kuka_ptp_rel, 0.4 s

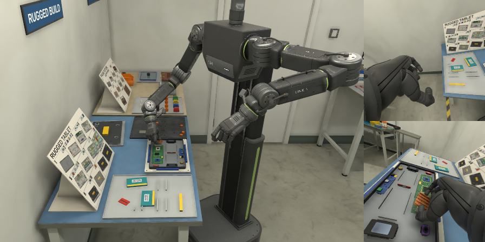R joints -3 35 -27 85 81 -51 -46, 342 -174 47, -29 29 -91, 67 74 2, 16, tips 13 19 91, 14 58 92, 6 37 55, -8 36 49, -19 35 44. L joints 76 104 -90 124 86 -36 27, 400 374 367, 0 -31 -95, -100 0 0, 30, tips 13 -10 91, 13 -69 92, 5 -37 62, -8 -33 56, -18 -32 49. Torso joints 930. Base. Camera 993 1017 875, -49 -74 -46, -84 54 3

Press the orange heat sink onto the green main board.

R: PTP_REL {A1 8.37, A2 -6.56, A3 -4.62, A4 -10.29, A5 -1.55, A6 -3.95, A7 -5.74}
R: GRIP(1.2)
L: PTP_REL {A1 0.01, A2 0.21, A3 0.01, A4 0.25, A5 -0.08, A6 0.02, A7 0.07}
L: GRIP(29.9)
